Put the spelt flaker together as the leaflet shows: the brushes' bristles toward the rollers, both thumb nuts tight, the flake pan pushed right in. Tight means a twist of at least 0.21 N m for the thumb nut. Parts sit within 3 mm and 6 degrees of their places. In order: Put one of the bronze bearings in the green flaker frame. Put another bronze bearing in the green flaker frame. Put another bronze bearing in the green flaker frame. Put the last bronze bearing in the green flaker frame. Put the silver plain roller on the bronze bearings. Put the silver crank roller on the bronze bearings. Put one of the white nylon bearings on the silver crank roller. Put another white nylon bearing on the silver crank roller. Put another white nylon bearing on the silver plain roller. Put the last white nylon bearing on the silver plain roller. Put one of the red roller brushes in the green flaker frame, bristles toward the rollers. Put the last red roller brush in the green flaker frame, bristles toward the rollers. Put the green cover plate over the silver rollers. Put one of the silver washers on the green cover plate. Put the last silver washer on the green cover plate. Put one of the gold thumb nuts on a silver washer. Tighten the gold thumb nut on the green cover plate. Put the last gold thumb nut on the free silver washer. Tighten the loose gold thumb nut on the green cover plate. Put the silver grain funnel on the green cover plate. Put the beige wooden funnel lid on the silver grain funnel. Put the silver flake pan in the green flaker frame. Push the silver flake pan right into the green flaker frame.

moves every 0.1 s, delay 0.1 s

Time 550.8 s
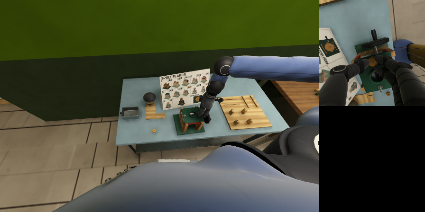C557 R572674355501600500474501403012t500482677i515516678m485517678e670562325

R499500499500532500500i500502501
R499500498500533500500m500501500
R500500498500533501500
R500500498500532501500
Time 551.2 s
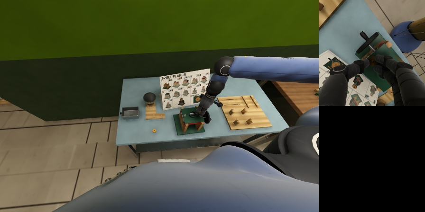C557 R572674355501600500432501427013t500482677i515517678m485516678e670563325

R500500497500532500500t500500499
R499500497500533500500
R498500498500533500500
R499499498500532500500t500501500i500499500
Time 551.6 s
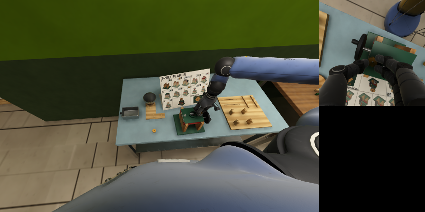C557 R572674355500600500405500468014t500481676i515518679m485517678e670564324

R499500498500532500500
R499500497500532500500t500501500i500497499m500499500
R498500498500532500500t500504499i500495498m500496499
R498500498500532500500
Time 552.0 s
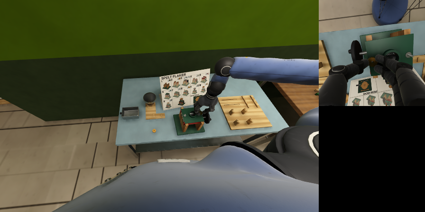C557 R572674354500600500401500516015t500481676i515518679m485517678e671565323

R498499498501533500500
R498500498501533500500t500505498
R499500498500532500500
R498500498500532500500i500498500
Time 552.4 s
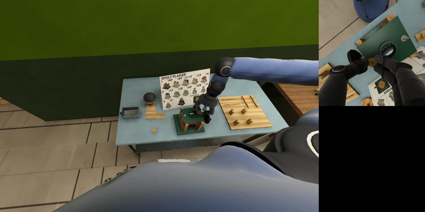C557 R572674354501600501420500560012t500481676i515515678m485516678e670566323

R498500498500532500500m500496499
R498500498500533501500
R498500498500533501500t500503499
R498500498500532500500
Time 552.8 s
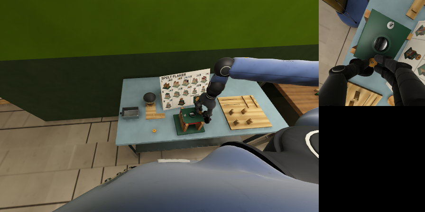C557 R572674354500600500458500591011t500482676i515515678m485516678e671567323

R498500498500527500500m500495498
R498500498500521500500
R498500498500512500500m500496498
hold
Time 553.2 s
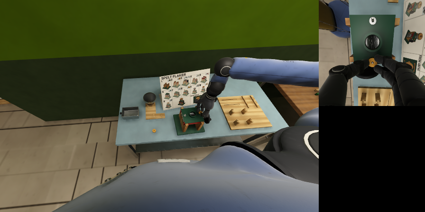C557 R572674354500600500498500600011t500482676i515515678m485516678e670567323

Rt500503499m500495498
hold
Rm500496499
R499498499t500501500i500499500m500499500e502495497
R499497499500499500500t500499500i500501500m500501500e502492498
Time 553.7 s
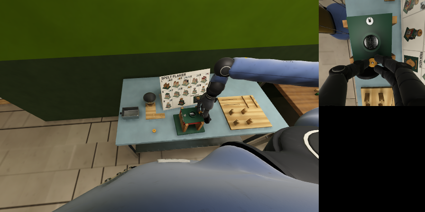C557 R571674354500600500501500600011t500482675i515515678m485517678e670568323

R499497498501493500500t500498500i500502500m500502500e502490499
R499497498500485500500t500496500i500504500m500504500e502488500
R499496499500477500500i500503500e502487500
R500497500500471500500t500499500i500504500e502491498
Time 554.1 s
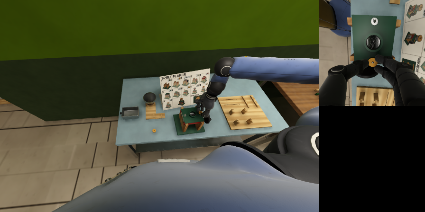C557 R571674354500600500486500599016t500480676i515518678m485519678e670564324

R500499499500466500500t500499501e503497496
R500498499500459500500e502498496
R500498499500454499500t500499501
R500499500500452499500m500501500
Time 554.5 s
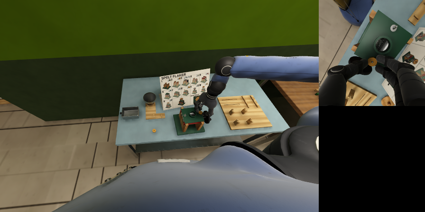C557 R572673354500600501436500576020t500478676i515521678m485520678e670561325

R499499500500452500500
R499498499500452500500
R499498499500452500500e502497497
R499499499500453499500e501496499
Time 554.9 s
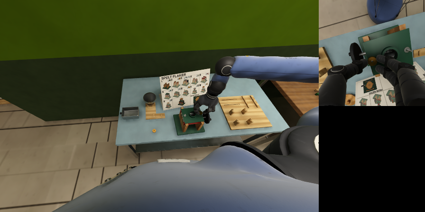C557 R572673354500600501401500515021t500478677i515521678m485521678e671562324

R499499500500452499500e501498499
R499499500500452500500e502498497
R499499500500452500500
R499497500500452500500
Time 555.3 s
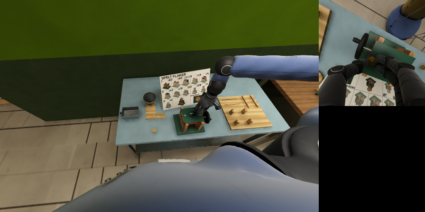C557 R572673355500600500416500446021t500478677i515521678m485521678e670560325

R498498499500452499500
R497499499500452499500
R497499499500452500500t500502500i500498500m500499500e501497498
R498499499500452500500
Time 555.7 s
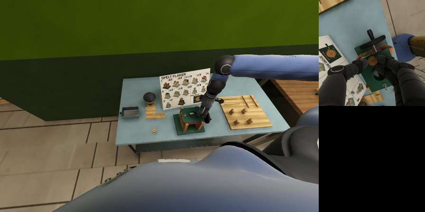C557 R571673355500600500473500404021t500478677i515521678m485521678e670561326

R498498499500453500500t500504499i500496499m500497499
R498499498500453500500t500501500i500499500m500499500
R498498498500452500500t500504499i500497499m500497500
R499499498500454499500t500500501i500499500m500501500e502497499
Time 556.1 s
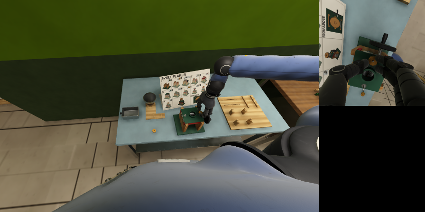C557 R571673355500600500543500410016t500481676i515518678m485519678e670561326

R499499498500458500500t500503499i500497499m500498499e501496498
R498498499500465500500t500499500i500500501m500498500
R499499498500473500500t500503499i500499500m500498500
R499499498501484500500t500505499i500496499m500496500
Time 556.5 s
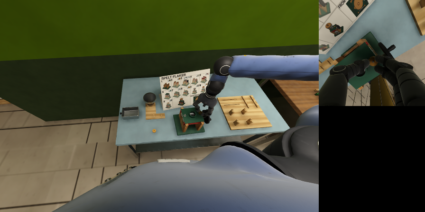C557 R571674355500600500586500448013t500482676i515517678m485518677e669560326

R499499498501493500500t500508497i500494497m500495498
Rt500497501i500501500m500500501
hold
R498498499i500502501
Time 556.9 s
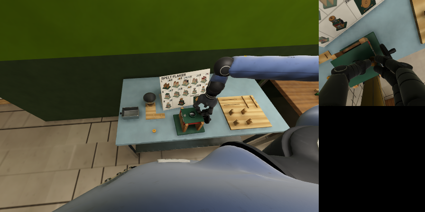C557 R571674355500600501591500458008t500486675i515516677m485516677e669561326

hold
hold
R499499499
R499500499500502500500
R499500499500508500500i500499500
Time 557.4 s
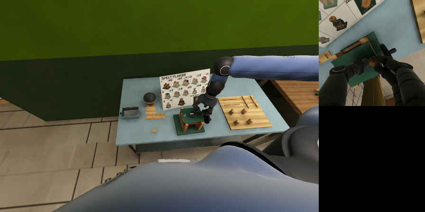C557 R571674355500600501591500457013t500482677i515517678m485517678e669561326

R499500499500516500500
R499500499500524500500
R499500499500530500500
R499500499500532500500
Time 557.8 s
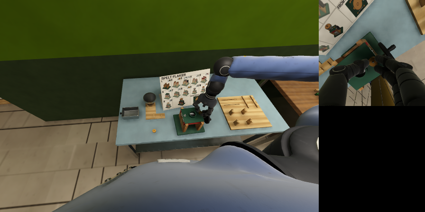C557 R571674355500600500579500439013t500482677i515517678m485517678e669561326

R499500499500533500500i500501500
R499500499500533500500
R498500499501533500500m500499499
R498500499501532500500
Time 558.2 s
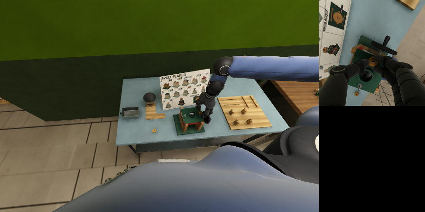C557 R571674355501600500541500409013t500482677i515516678m485517678e669562326

R499500499500532501500
R499499499500533501500i500501501
R499500499501533500500
R499500499501533500500
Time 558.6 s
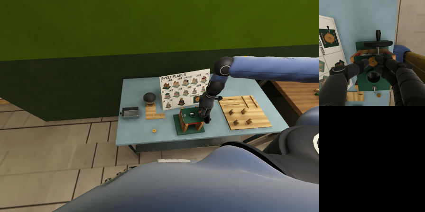C557 R571674355500600500494500400013t500481677i515516677m485516678e670563325

R499500498500533500500m500500501
R499500498500533500500
R499500499500533500500
R499499499501533501500i500501501
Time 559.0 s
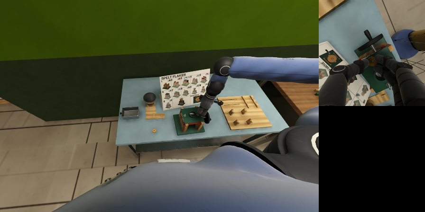C557 R572674355501600500448501415013t500481677i515517678m485517678e670564325

R500500498501533501500t500501500
R500500498500533500500
R499500498500532500500
R499500498500532500500
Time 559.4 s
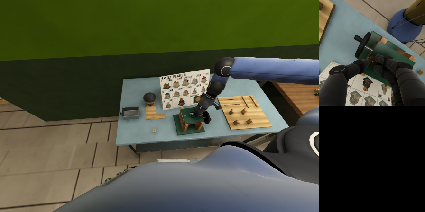C557 R572674355500600501414500450014t500481677i515518679m485517678e670565324

R499500498500532500500
R499500497500533500500
R499500497500533500500t500502500i500500499
R498500497500532500500
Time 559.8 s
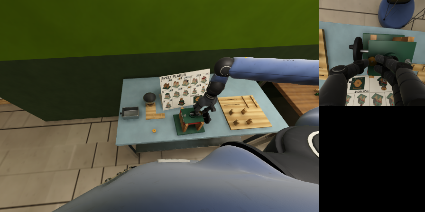C557 R572675355501600500400501496014t500481677i515518679m485517678e670565324

R498500498500532500500i500499499
R498500498500533501500
R498500497501533501500t500502499
R498500497501532500500
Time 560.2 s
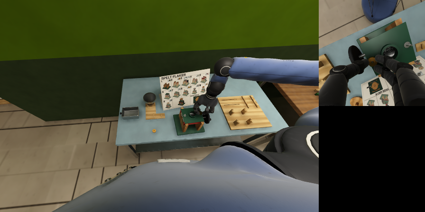C557 R572675354500600500410500543014t500481677i515518678m485517678e670566323

R497500498500532500500t500502499
R497499499500532501500m500500499
R498500499500533501500
R498500498500533500500t500503499
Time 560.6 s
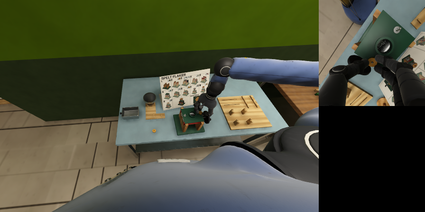C557 R572675354500600500440500580014t500481677i515517678m485517679e670567323

R497500498500533500500
R497500499501531500500m500499500
R498499499501525500500t500502500m500498500
R498499499500517500500
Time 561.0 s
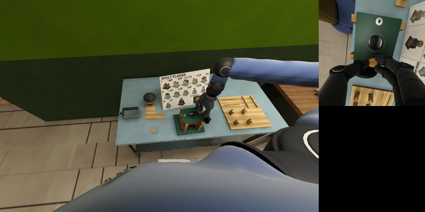C557 R571675354501600500485500599013t500482676i515517678m485518678e670568323

R498500499500508500500
Rm500497499
hold
hold
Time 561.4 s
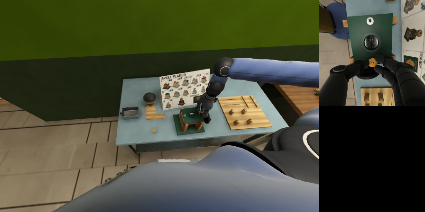C557 R571675354501600500501500600013t500482677i515517678m485518678e670568323

R499499499t500497499i500504500m500502499
R499497499500499500500t500496499e503492498
R499496499500492500500t500496499m500503499e503487499
R499495499500484500500t500497500m500502500e504485499
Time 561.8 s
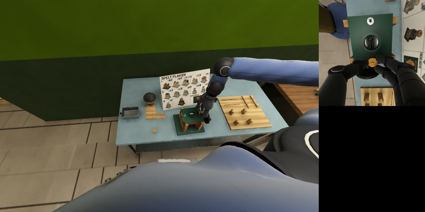C557 R571674354501600500499500600018t500479676i515520678m485519677e670567324

R499496498500476500500t500499501m500502501e503487499
R499498498500471500500m500501501e503492498
R500498499500466500500
R500499500500459500500
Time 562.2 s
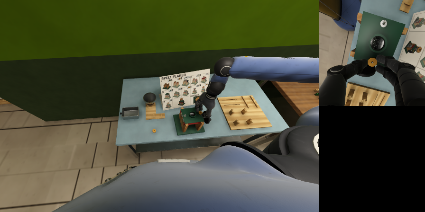C557 R572674354500600500462500592021t500477677i515521678m485521678e670563325

R500499500500454500500
R500499499500452500500
R500498499500452500500e501497497
R499498500500453499500e502496499
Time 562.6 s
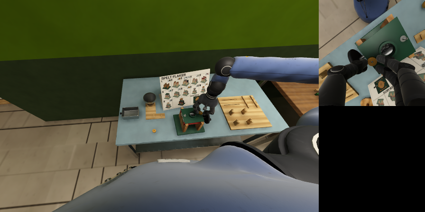C557 R572674354500600500412500547021t500478677i515521678m485521678e670563324

R498498500500452499500e501498499
R499499500500452500500e501499497
R499499500500452500500e502499497
R499499500500452500500e502500497
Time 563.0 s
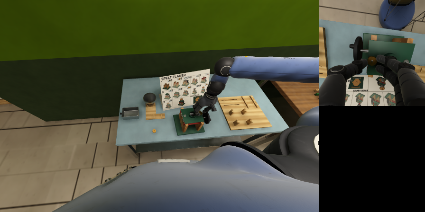C557 R572674355500600500403500477021t500478677i515521678m485521678e670562325

R498498499500453500500e502499497
R498499499500453500500e501499498
R498499499500452499500e501499499
R498498500500452499500e501499499
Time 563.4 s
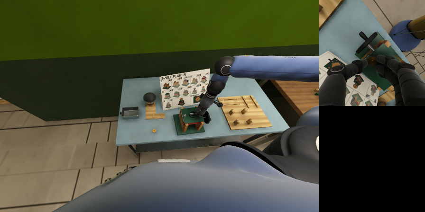C557 R572673355500600500442500419021t500478677i515521678m485521678e670561325

R498498500500452500500t500503500i500498500m500497500e502499497
R498499499500453500500t500502500i500499500m500499500e504500496
R498498498500453500500t500501500e503499497
R498498498500453500500t500502500i500499500m500499500e502499497
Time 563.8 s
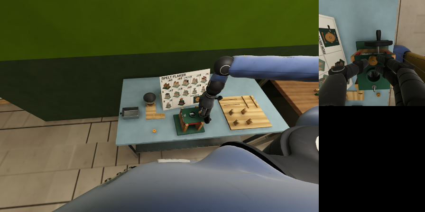C557 R571674355500600500510500400018t500480677i515520678m485520678e670561326

R498499499500452500500t500505498i500496499m500496499e502499497
R498499499500454500500t500502500i500499500m500499500e502499497
R499499498501458500500t500504499i500497499m500496499e502499496
R499499498501466500500t500499500i500499500m500499500e502496497
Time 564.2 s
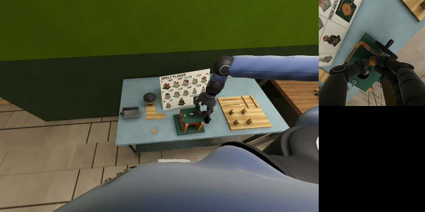C557 R571674355500600500571500430013t500482676i515518678m485518678e669561326

R499498498500475500500t500503499i500497499m500497499e501492499
R499498498500485500500t500506498i500495499m500495499e501492499
R499499499500494500500i500494498m500494498
Rt500505498
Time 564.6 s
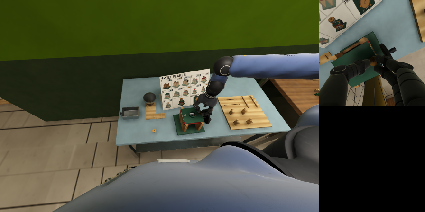C557 R571673355500600500590500456007t500487675i515517677m485516677e669558327

Rt500494502i500500501m500501501
Ri500501501m500502501
hold
R498500500
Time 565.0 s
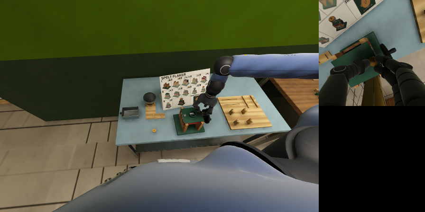C557 R571673355500600500590500457011t500483676i515517678m485517678e669558327

R499500499500505500500m500501500
R499500499500512500500
R499500499501521500500m500499500
R499500499501528500500
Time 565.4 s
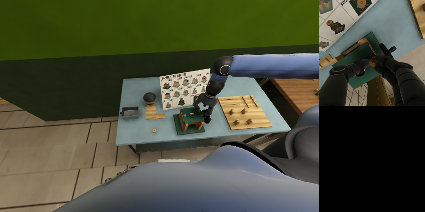C557 R571674355500600500584500446013t500482676i515517678m485518678e669558327

R499499499500532500500
R499499500500533500500
R499500499500532500500m500498499
R499500499500532500500
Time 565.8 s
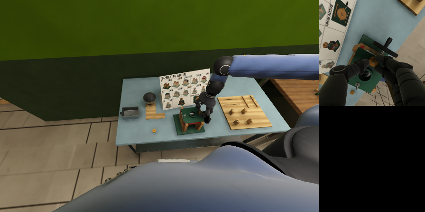C557 R571674356500600500550500413013t500482676i515517678m485518679e669559327

R499500499500532500500i500499500
R499500499501533500500m500498500
R499499499501532500500m500498500
R499500499500532501500
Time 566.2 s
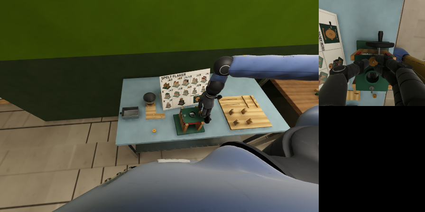C557 R571674356501600500504500400013t500482676i515517678m485517678e669560327

R499500499500532501500
R499500499501532500500
R499500499501533500500
R499499499500533500500i500499500m500501500
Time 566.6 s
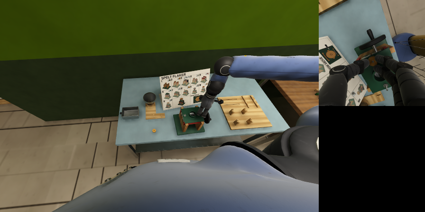C557 R572674355500600500457501410012t500482676i515517678m485516678e669561326

R499500499500532500500
R499500499500533500500
R500500499501533500500
R500500499501532500500
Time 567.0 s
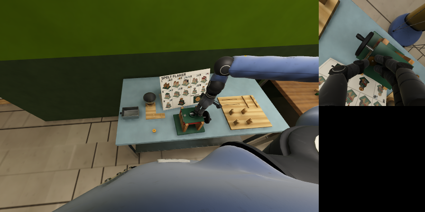C557 R572674355501600500419500441012t500482676i515516678m485516678e670562326

R499500499501532500500t500500501
R499500499500533500500
R499499499500533500500i500501501
R499500499501532500500
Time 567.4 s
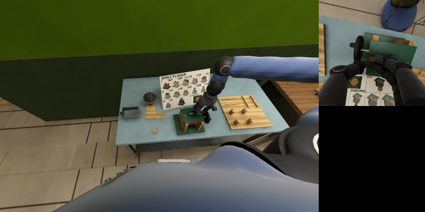C557 R572674355501600500401501486012t500481677i515515678m485516678e670563325

R499500498501532500500i500502501
R499500497500532501500t500501499
R499500497500532501500
R499500497500532500500t500502499
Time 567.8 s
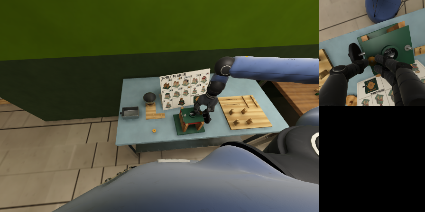C557 R572674355500600500406500533014t500481677i515517678m485516678e670564324

R498500498500533500500i500501500
R498500498500533500500
R498500497500532500500t500502500
R497500497500532500500
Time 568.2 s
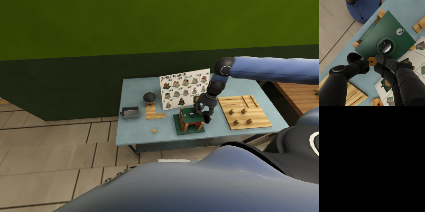C557 R572674355501600500433500574014t500481677i515518678m485516678e670564324

R497500498501532500500t500503500i500499500
R498499499501533501500t500503499
R497500499500533501500
R497500499500528500500
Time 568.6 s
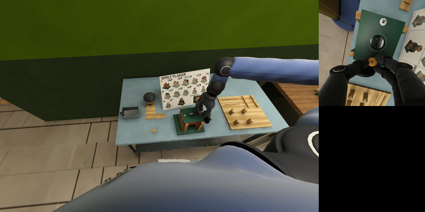C557 R572674354500600501475500597013t500481677i515517678m485517678e670565324

R497500499500521500500
R498500499501512500500
hold
hold
